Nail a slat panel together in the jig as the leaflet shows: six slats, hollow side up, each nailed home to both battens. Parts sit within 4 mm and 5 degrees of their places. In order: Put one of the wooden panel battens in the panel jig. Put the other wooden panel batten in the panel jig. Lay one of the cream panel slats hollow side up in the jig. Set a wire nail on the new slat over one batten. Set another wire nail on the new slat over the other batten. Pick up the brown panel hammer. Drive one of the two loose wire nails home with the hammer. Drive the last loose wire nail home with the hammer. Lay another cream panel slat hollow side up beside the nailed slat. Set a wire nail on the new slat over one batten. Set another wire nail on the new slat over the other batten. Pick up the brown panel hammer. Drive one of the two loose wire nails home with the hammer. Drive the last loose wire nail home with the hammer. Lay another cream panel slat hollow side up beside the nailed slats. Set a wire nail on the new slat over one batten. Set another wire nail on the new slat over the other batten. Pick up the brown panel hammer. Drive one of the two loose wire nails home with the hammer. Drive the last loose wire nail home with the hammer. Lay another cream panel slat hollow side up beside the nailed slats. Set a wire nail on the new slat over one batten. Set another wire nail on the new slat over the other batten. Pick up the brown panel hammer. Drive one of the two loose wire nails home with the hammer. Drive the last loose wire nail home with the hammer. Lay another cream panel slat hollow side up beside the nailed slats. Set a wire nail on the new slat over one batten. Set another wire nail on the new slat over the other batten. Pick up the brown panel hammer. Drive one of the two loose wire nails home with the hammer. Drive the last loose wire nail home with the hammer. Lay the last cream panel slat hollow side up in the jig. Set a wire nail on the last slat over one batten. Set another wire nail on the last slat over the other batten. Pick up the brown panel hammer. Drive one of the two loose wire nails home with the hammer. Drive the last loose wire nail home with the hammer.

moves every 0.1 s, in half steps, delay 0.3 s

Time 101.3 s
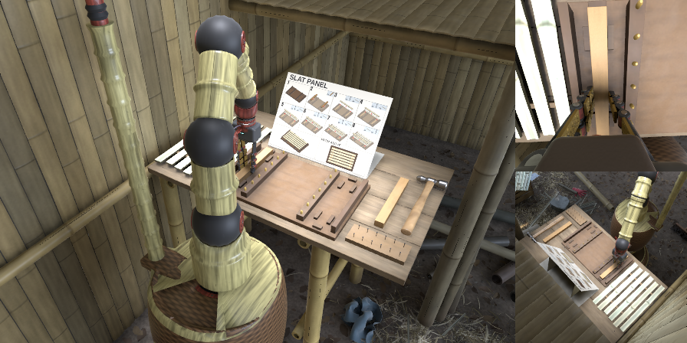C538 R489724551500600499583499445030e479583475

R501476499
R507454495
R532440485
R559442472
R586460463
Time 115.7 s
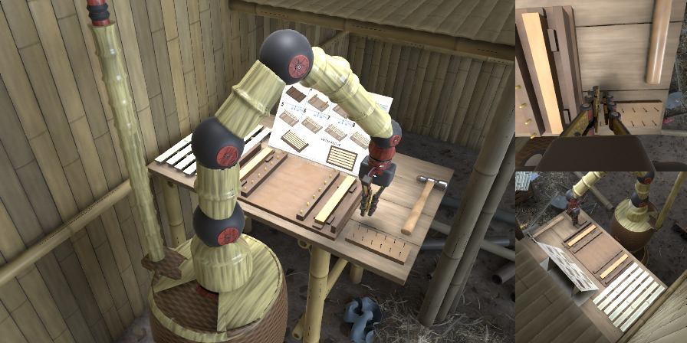C538 R586723486499600500584501445001e514584452

R496518499
R497510500
hold
hold
R497484500
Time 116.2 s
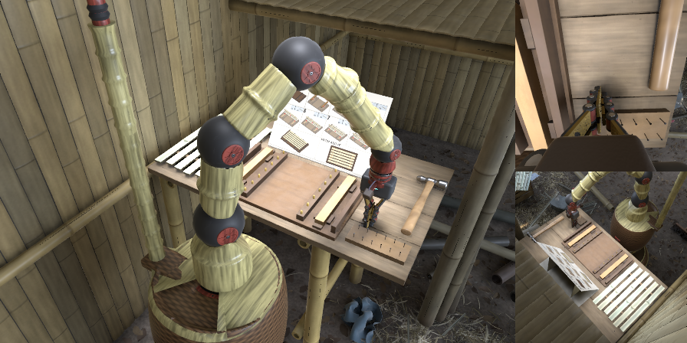C538 R587732485500600500584500445000e520588454

R496460499500500500537
R492426501
R479408503
R450416512
R419440516
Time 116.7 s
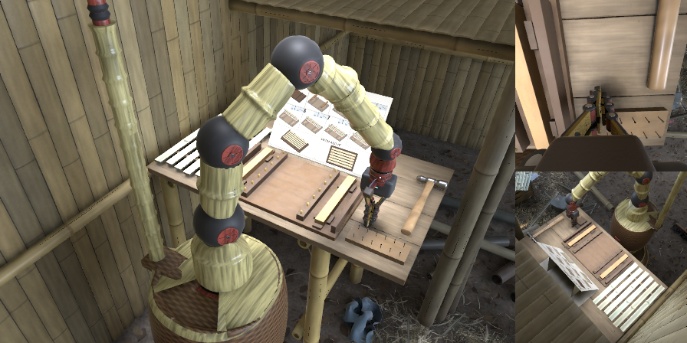C538 R587730485500600500584500445000e518587453

R402462526
R399474533
R398486543
R403492550
R406498555
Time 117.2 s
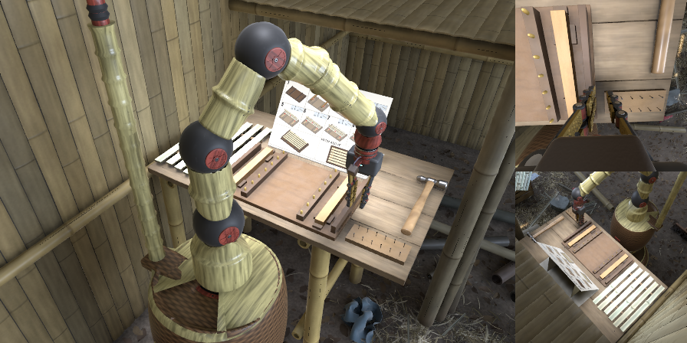C538 R575712488501600500584499445023e499578448

R407500557
R406502558
R407502560
R409502558
R409502558500500503500
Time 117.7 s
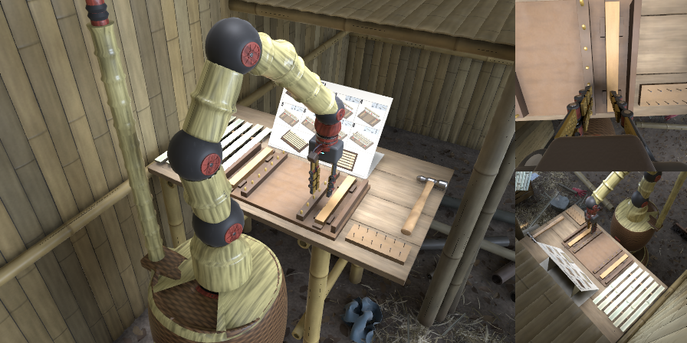C538 R547710502501600500584499445037e487575446

R409502558
R409502558
R409502558
R409502558
R409502558
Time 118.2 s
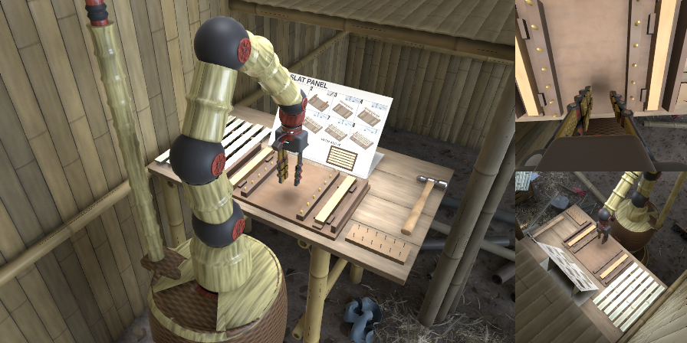C538 R523711518502600499584498445037e482575448

R409502561
R409502561
R409502558501502501500
R409502558
R409502558
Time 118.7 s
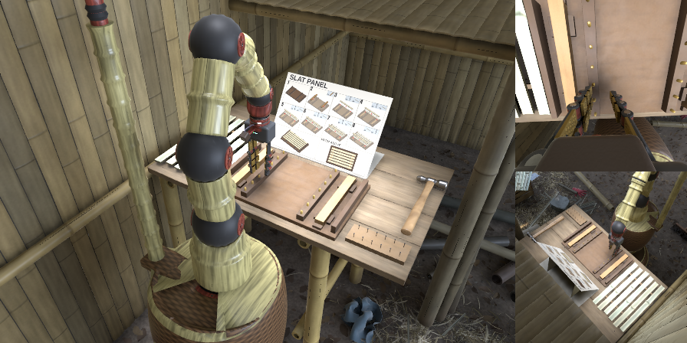C538 R501712532501600499584498445037e479576455

R412502558
R417502555
R432500544
R454500528
R477498514
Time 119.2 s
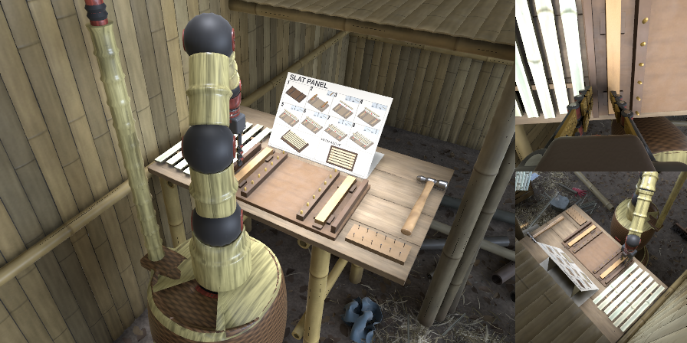C538 R475713549502600499583498444037e474579467

hold
R499496499
hold
hold
hold
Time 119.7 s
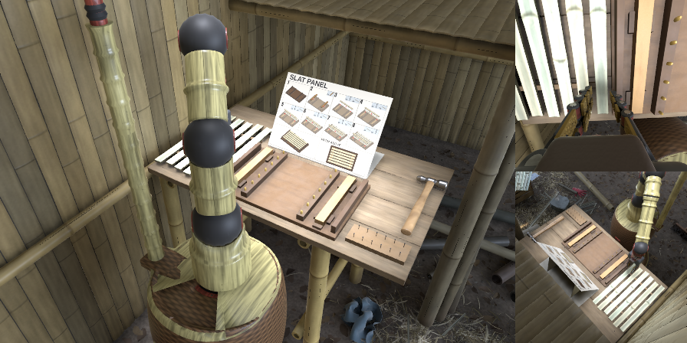C538 R464714557501600499583499444037e470581473

hold
R509500511
R520504526
R534508546
R544512562
R550514571
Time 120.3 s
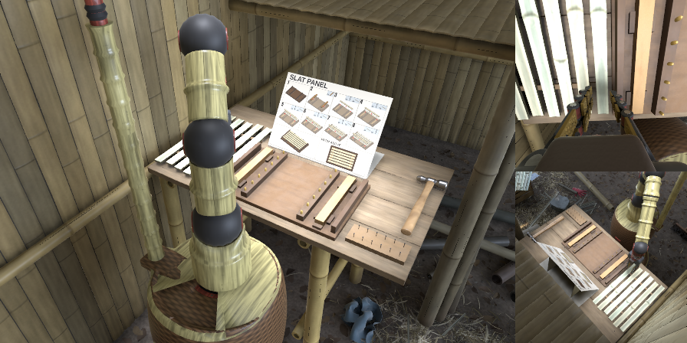C538 R464714557501600500583499444037e470582474

R551516572
R545518564
R537522552
R528522535
R520518523
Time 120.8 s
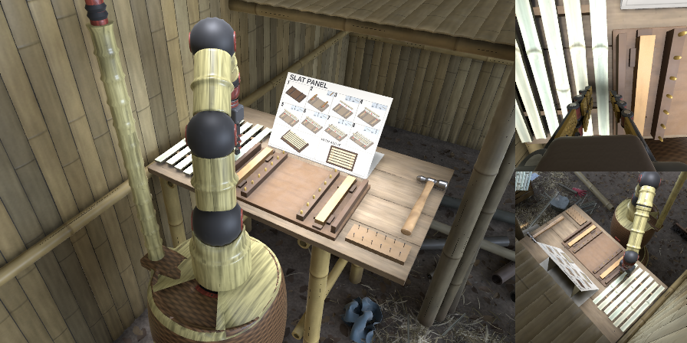C538 R476718574500600499583499444037e474588488

R509508511
hold
hold
hold
hold
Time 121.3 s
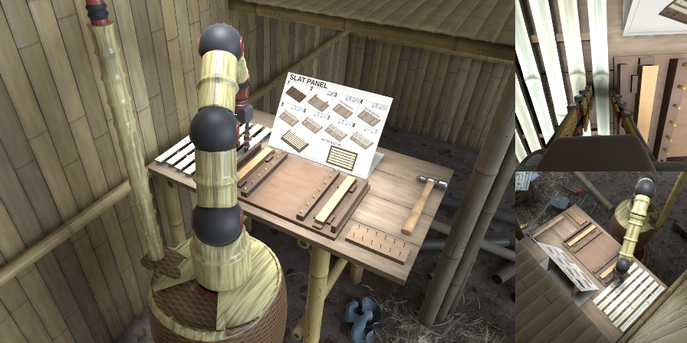C538 R482724583500600499583499444037e477594497

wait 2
R501502496
R502510494501498501500
R504514496
R503512497500500500500
R501506496
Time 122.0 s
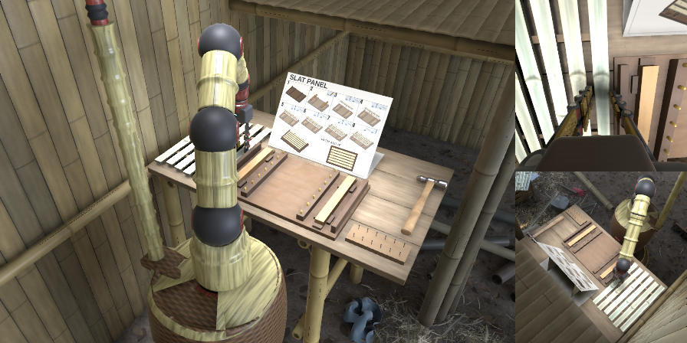C538 R482724583501600500583499444037e477594497

hold
hold
R501496496500500500463
hold
hold
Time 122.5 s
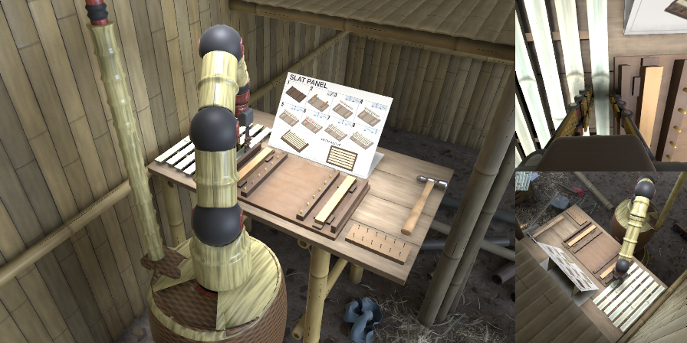C538 R482727583500600500583499445037e477595498

hold
hold
hold
hold
hold
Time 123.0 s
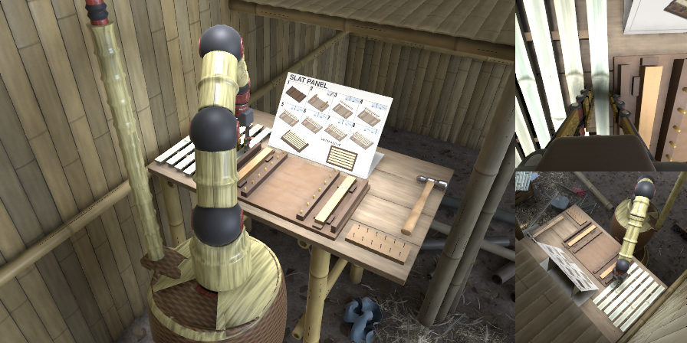C538 R483727583500600500583499445032e477595498

hold
hold
R500478497
R497458492
R482446469501502501500
R468448440500504500500
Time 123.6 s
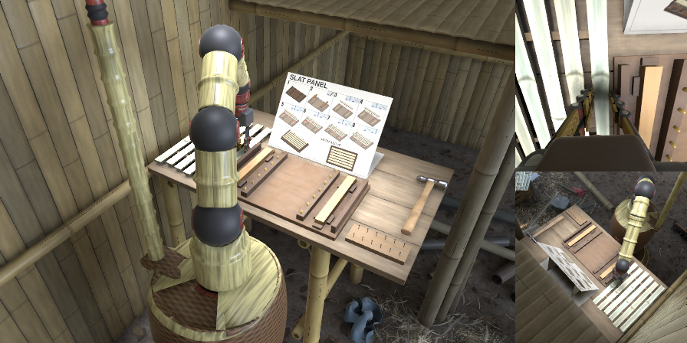C538 R483727583500600500583499445031e477595498

R457450419500506500500
R455454412500508500500
R472464417499514501500
R493472430497522500500
R508482451497530500500
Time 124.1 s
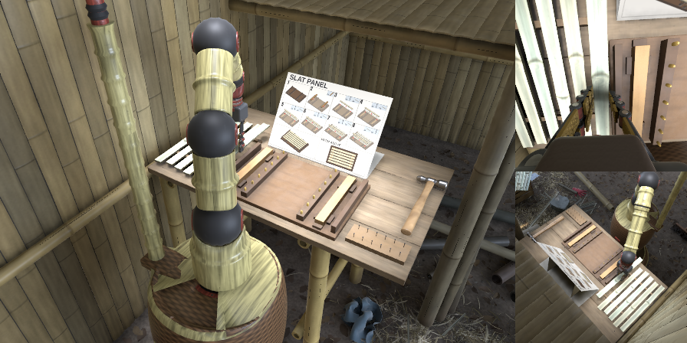C538 R477716573501600501582500443031e474587485

R516490469497536500500
R521494479499538501500
R524494481500538500500
R527494481501536499500
R531494482499536499500
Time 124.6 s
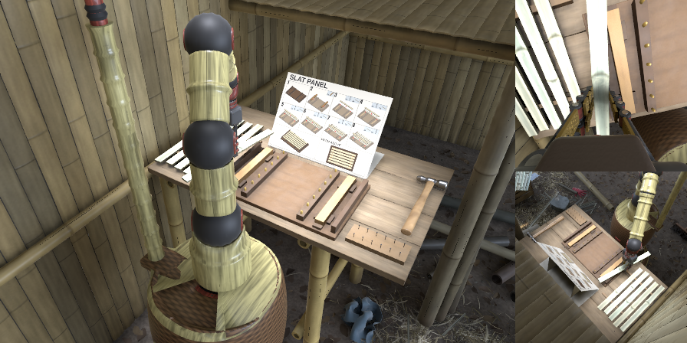C538 R475710557500600500567500426031e474580471

R534496482499538499500
R536496484500538500500
R539496483501538499500
R541496483501538499500
R554496481499538499500
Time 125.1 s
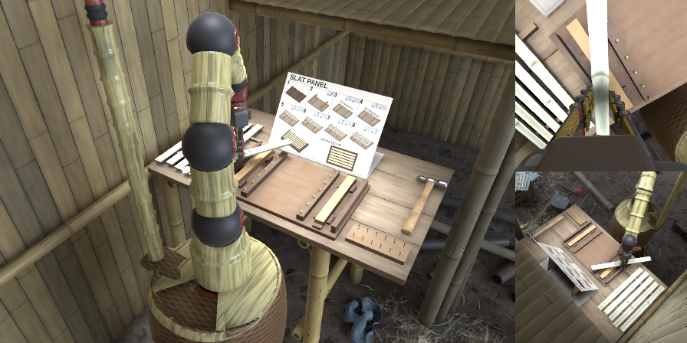C538 R482710553500600500538500408031e476579468

R570496479499536499500
R582496479500536500500
R587496480501538499500
R587496480500538497500
R587496480500538497500
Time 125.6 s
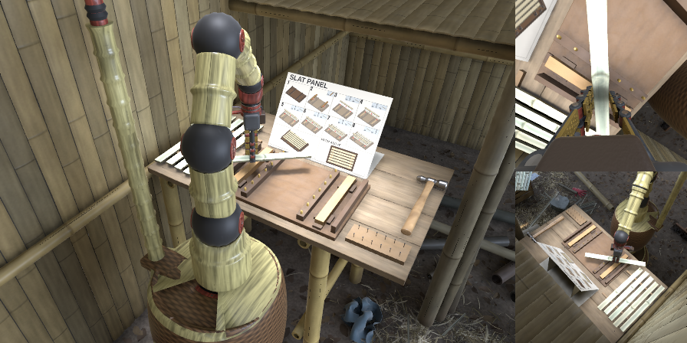C538 R493710549500600500508500400031e480579465

R588498482500538497500
R590498486500536497500
R589500502500534497500
R588504521500530497500
R578510545500524497500
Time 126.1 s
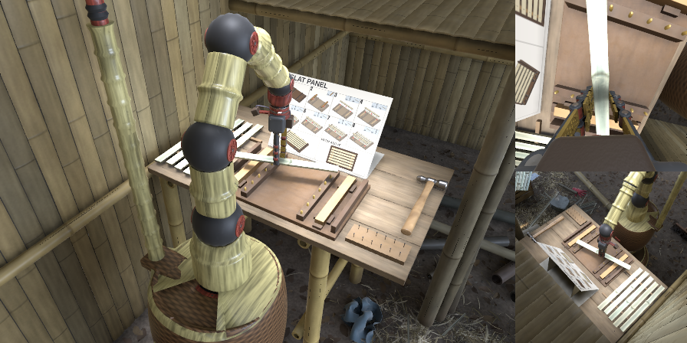C538 R519710544500600500469500405031e486579465

R566514555501518499500
R542520543501510499500
R520522520501504499500
R504514504
hold
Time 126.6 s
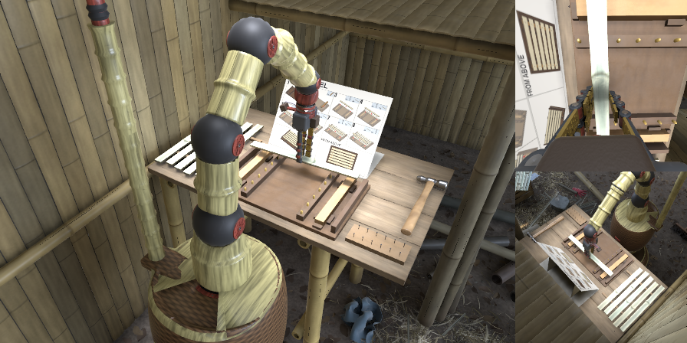C538 R538712550500600499448499415031e497585475

hold
hold
hold
hold
hold
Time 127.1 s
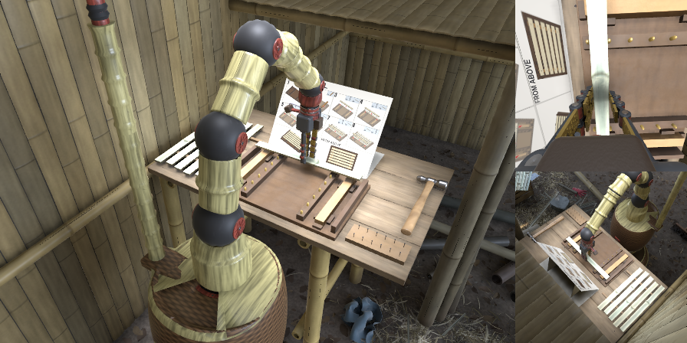C538 R542716554501600500445500417031e499587479

R500506497
R500516497
R500520497
R501514499
R499506499
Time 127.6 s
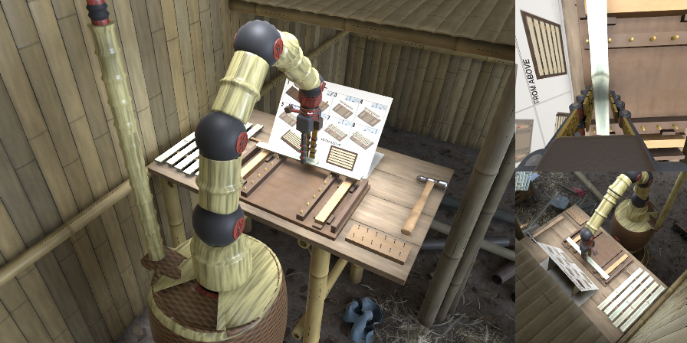C538 R542717554501600500445500417031e499587479

hold
hold
hold
hold
R499498499499500499515
R499498499499500499506
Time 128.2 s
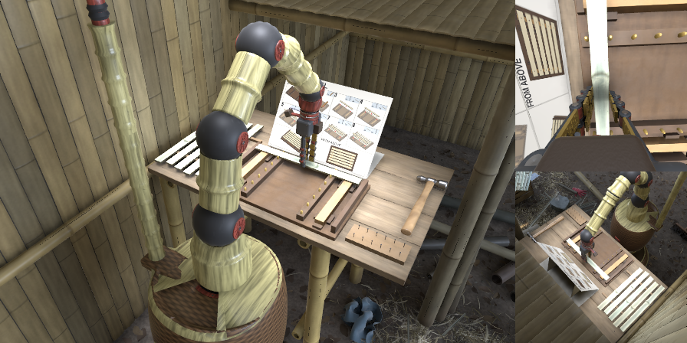C538 R542720554500600500445500417031e500588480

hold
hold
R501496499
hold
hold
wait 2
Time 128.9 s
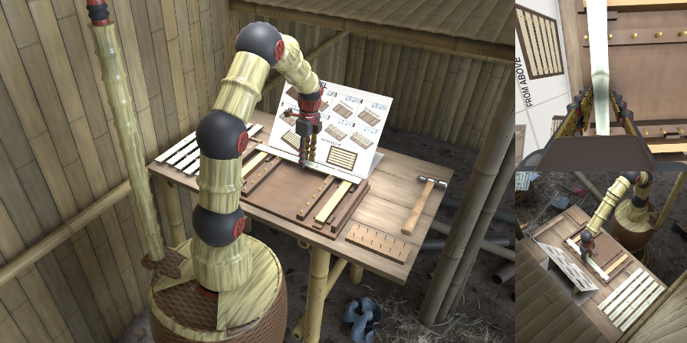C538 R542720555500600500445500417038e500589481

hold
hold
hold
R501496496
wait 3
R501478496
R504460490501498501474
R510454477503488500500
R516466461506478500500
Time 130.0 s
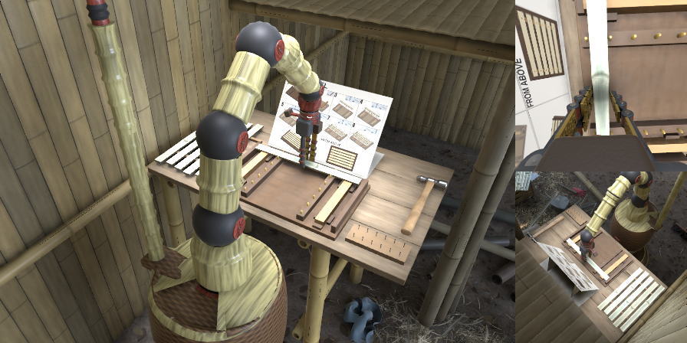C538 R542720554500600499445500417038e500588481

R524480449507470498500
R529492440507466498500
R529496437506464500500
R529496437506464500500
R527496439506464500500
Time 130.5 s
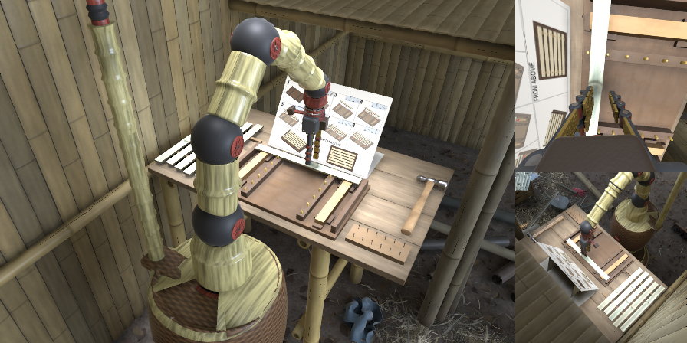C538 R546712546501600504460504408029e498584472

R527496439507464498500
R527496439505464497500
R527496439505464497500
R527496439506464500500
R527496439506464500500
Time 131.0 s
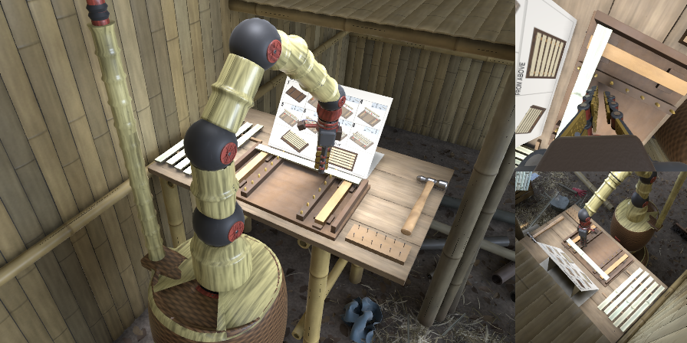C538 R554712530499599510492510401012e498581461

R526498437507464498500
R526498437505464497500
R527494439505464497500
R527496439505464497500
R527496439507464498500
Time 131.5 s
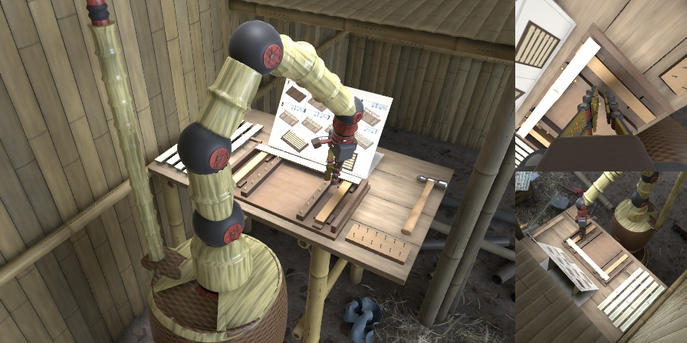C538 R561712514497599516525516405012e498579453

R527496439506464500500
R526496440504464498500
R526498440505464497500
R526496440505464497500
R526496440507464498500
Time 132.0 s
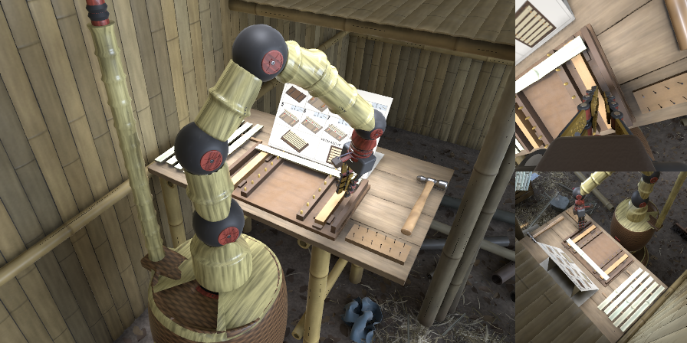C538 R569711498492598520555521419012e500579447

R523498443505466497500
R518504446504470498500
R507512458501480499500
R497520470
R492514485499498499500
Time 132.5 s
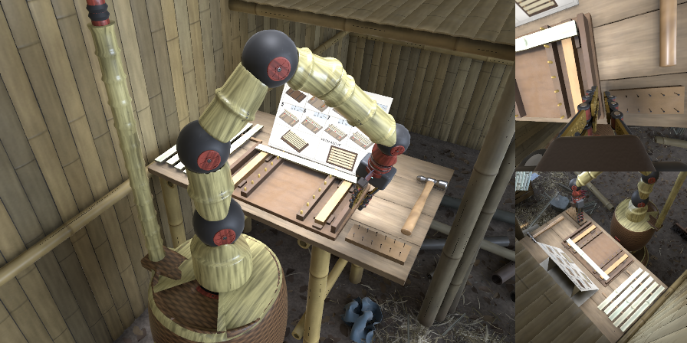C538 R576711482487597522578524442012e505581443

Re511496502
R499496499
hold
hold
hold
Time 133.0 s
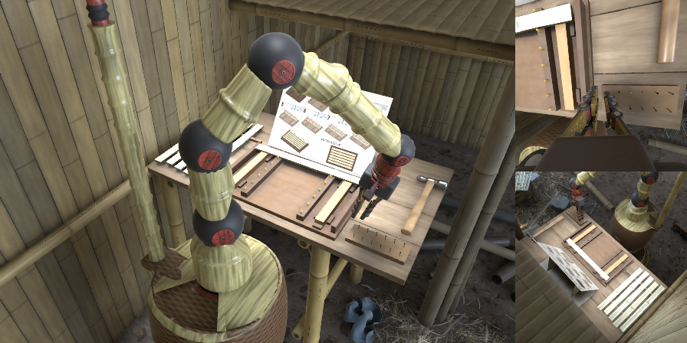C538 R576715477486597522581524447012e507581442

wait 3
R496498502
hold
hold
R497496500
hold
R497498497
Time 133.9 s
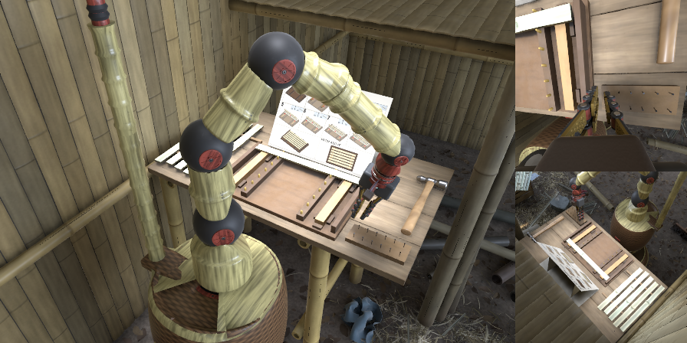C538 R576715477486597522581524447012e508581442

R493506486
R488514474
R482522463
R482526460
R487526470
R492520485
R496516496
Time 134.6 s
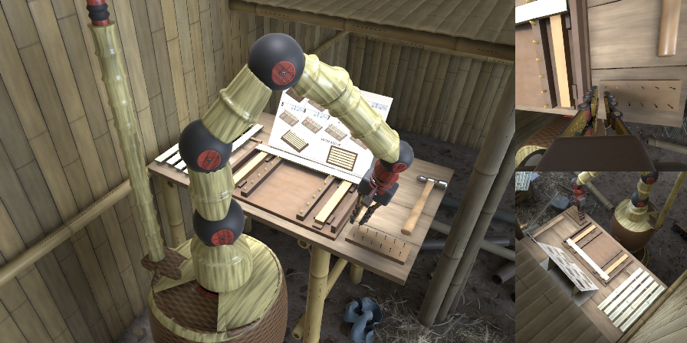C538 R574718473486597522581524447012e508582441

R497514500
hold
R499500499
hold
hold
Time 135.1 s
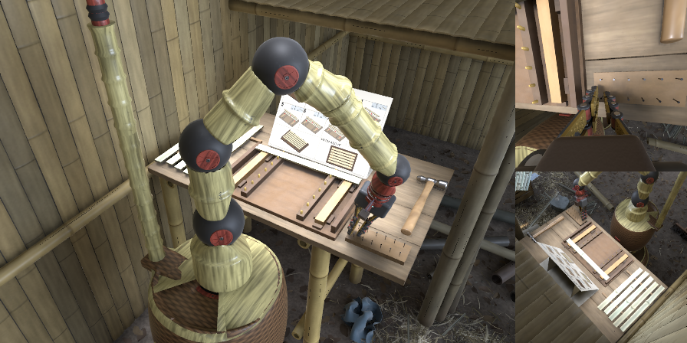C538 R573724469486597522581524447012e510583440

hold
hold
hold
R494498500
R493498502
R494498500
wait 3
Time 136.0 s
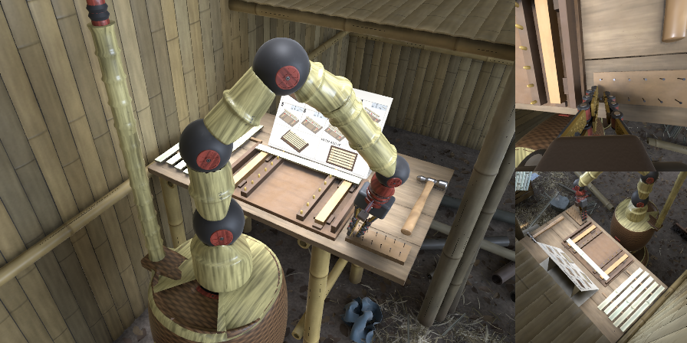C538 R572725469486597522581524447012e510583440

hold
hold
hold
R497498500500500500489
hold
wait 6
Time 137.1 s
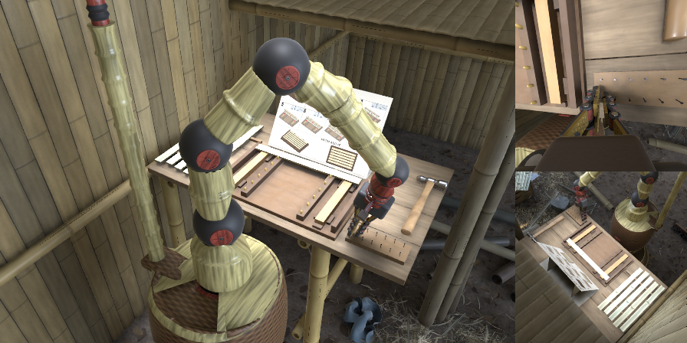C538 R572725469486597522581524447004e510583440

hold
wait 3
R497486500
R497474500
R497460500
R496450502
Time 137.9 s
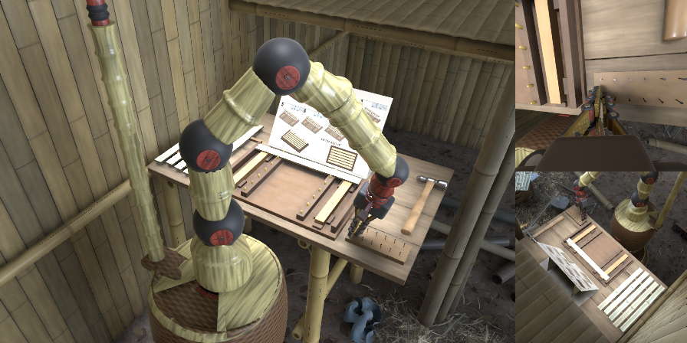C538 R572725469486597522581524447002e510583440

R487436518
R474430538
R457450566499500499500
R447480587499500499500
R441498597499500499500
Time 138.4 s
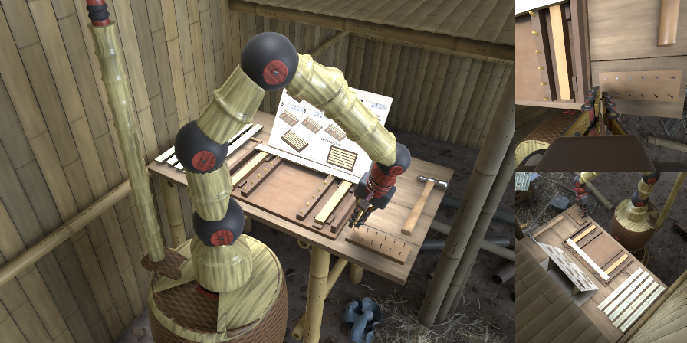C538 R571715470486597522581524447002e503580439

R441498597501500499500
R439498596501500499500
R441498597501500499500
R440498599501500499500
R441498597501500499500
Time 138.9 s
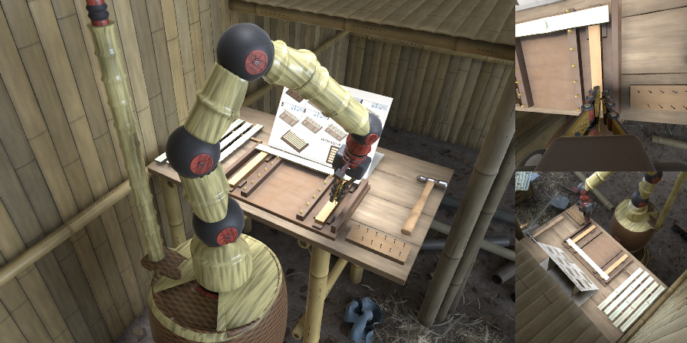C538 R558709492488597519582520446002e492577442

R441498597501500499500
R442498599501500499500
R442498599501500499500
R442498599501500499500
R442498599501500499500
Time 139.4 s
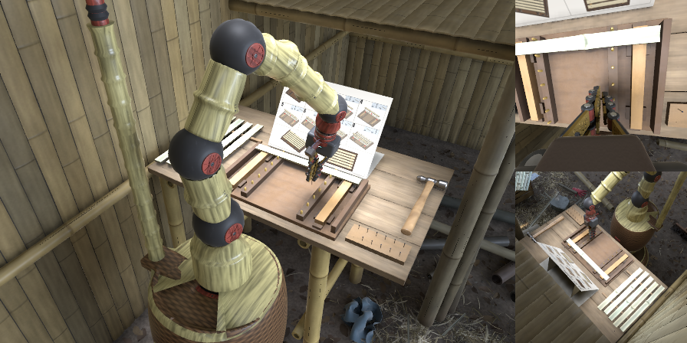C538 R544709516491598518582518446002e489577448

R442498599501500499500
R444500597501500499500
R444500597500500500500
R444498597500500500500
R444498597501500499500
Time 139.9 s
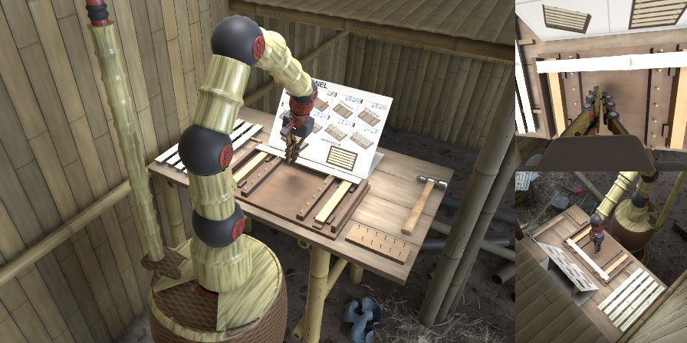C538 R527709545494598517583515446002e489579460

R446498591500500497500
R451500582
R468512557
R485522526
R496516507
